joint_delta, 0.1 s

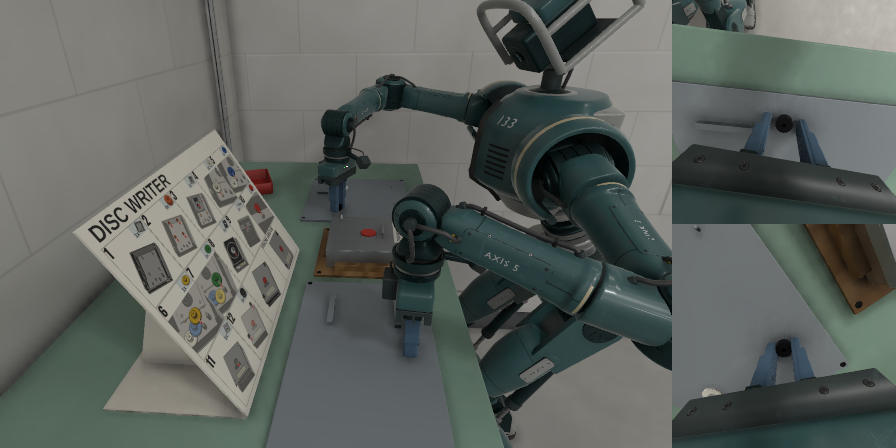R joints 99 22 -99 92 -82 84 -86, 471 -56 15, 1 0 -100, 43 90 1, 20. L joints -18 78 29 121 86 -104 19, 320 426 15, 0 -1 -100, 11 99 -1, 35. Torso joints 301. Base. Camera 385 914 448, 8 -89 -45, -100 -9 -1

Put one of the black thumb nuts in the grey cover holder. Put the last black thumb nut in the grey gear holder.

R499500499500499499499490 L524524516496539475511500
